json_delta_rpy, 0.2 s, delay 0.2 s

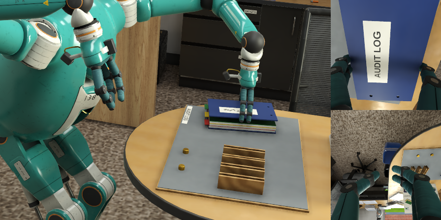R 415 -394 1033, 36 8 -93, -25 97 -1, 27, tips 0 -23 146, 12 21 147, -12 21 147. L 546 267 791, -1 -2 -100, -37 93 -1, 126, tips 0 80 143, 12 -79 143, -12 -79 143. Base. Camera 971 -1397 1521, -36 84 -40, 91 42 6

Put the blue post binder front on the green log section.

{"left": {"position": {"x": 1.5, "y": -0.9, "z": -1.3}}}
